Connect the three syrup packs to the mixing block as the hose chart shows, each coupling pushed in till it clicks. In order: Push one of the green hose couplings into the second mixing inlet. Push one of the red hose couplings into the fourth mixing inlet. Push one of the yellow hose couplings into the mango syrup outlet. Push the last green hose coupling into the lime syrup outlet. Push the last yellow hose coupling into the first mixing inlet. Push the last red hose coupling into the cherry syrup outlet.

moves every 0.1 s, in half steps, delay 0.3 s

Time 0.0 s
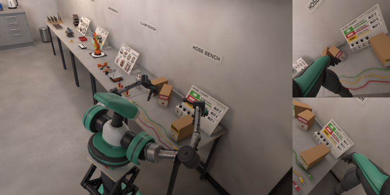C536 R602722498500600500561500579096t515488623i521606624m504606625r487607622l472604602e566701400 L526728565500600500439500420096t515512623i521394624m504394625r487393622l472396602e448731570

hold
Lm500502500
Li498500500m500519499r500511501l500502501
Li496500500m500544485r500542494l502524507
Li495500500m501555462r502563467l506554496
Lm502541456r503551448l507561468
Li498500500m502518469l505539455
Lm501504487l501511465
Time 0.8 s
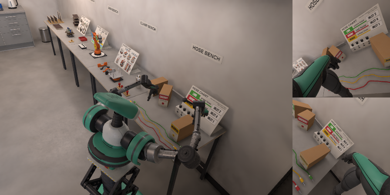C536 R602722498500600500561500579096t515488623i521606624m504606625r487607622l472604602e566701400 L526728565500600500439500420086t515512623i518395624m504428617r487423620l473411608e448731570

Lm500501494l500499484
Lm500500496r500499495l500499494
R499494498 L499496498m500500497
R499484498e497484497 L499484498e499488496
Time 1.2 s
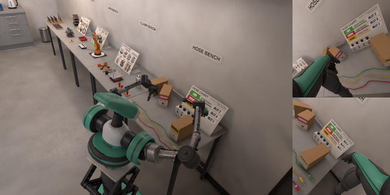C536 R602722498500600500561500579096t515488623i521606624m504606625r487607622l472604602e566701400 L526728565500600500439500420072t515512623i516395624m506456578r490461571l478462564e448731570

R497472499e494468496 L497470499e497476493
R497460497502500499500e491452495 L497458497502500499500e497464488
R497452497e490446496 L497454497e499462487
R499444498e489440500 L499444498e505458485
